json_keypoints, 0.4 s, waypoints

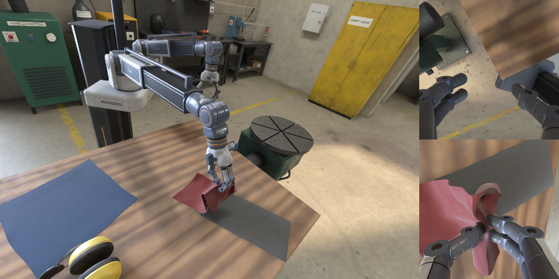R 581 -735 118, 26 -23 -94, 68 -65 35, 0, tips 0 -12 145, 12 4 146, -12 5 146. L 482 -188 172, 0 0 -100, -97 -25 0, 59, tips 0 39 146, 12 -37 147, -12 -37 147. Camera 500 -1153 609, 3 80 -60, 99 7 14
{"right": {"points": [550.0, -707.3, 230.2, 574.0, -728.6, 114.1, 587.6, -741.5, 121.0], "thumb": [0.0, -12.1, 144.9], "index": [11.5, 3.5, 145.9], "middle": [-11.5, 5.2, 145.8]}, "left": {"points": [482.6, -187.7, 292.0, 444.1, -197.7, 172.2, 520.4, -178.2, 171.9], "thumb": [0.0, 38.5, 145.9], "index": [11.5, -37.4, 147.0], "middle": [-11.5, -37.2, 146.5]}}

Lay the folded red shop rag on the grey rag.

{"right": {"points": [576.3, -708.1, 226.0, 625.1, -733.2, 118.8, 640.3, -740.9, 129.4], "thumb": [0.0, 13.8, 130.3], "index": [11.5, -15.3, 135.3], "middle": [-11.5, -15.2, 135.0]}, "left": {"points": [482.4, -187.8, 292.1, 443.8, -197.9, 172.2, 520.2, -178.4, 171.9], "thumb": [0.0, 39.2, 145.9], "index": [11.5, -37.6, 146.9], "middle": [-11.5, -36.7, 146.6]}}
